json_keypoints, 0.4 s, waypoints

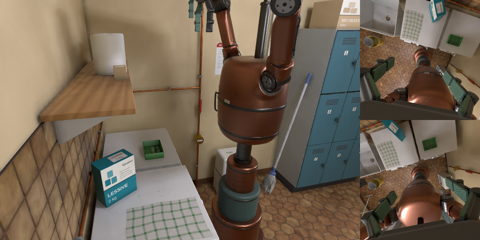R 340 -94 934, 0 0 -100, 0 -100 0, 138. L 390 181 869, 0 0 -100, 0 -100 0, 138. Camera 733 1153 890, -22 -89 -39, -97 24 0
{"right": {"points": [339.5, -94.6, 1054.0, 339.6, -15.5, 934.1, 339.7, -173.5, 934.0]}, "left": {"points": [389.6, 181.0, 988.6, 389.5, 102.3, 868.4, 389.8, 260.3, 868.8]}}

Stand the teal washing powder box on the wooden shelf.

{"right": {"points": [341.0, -94.7, 994.1, 341.0, -15.6, 874.1, 341.1, -173.6, 874.0]}, "left": {"points": [392.4, 180.8, 918.9, 395.4, 102.3, 798.7, 393.9, 260.2, 799.2]}}
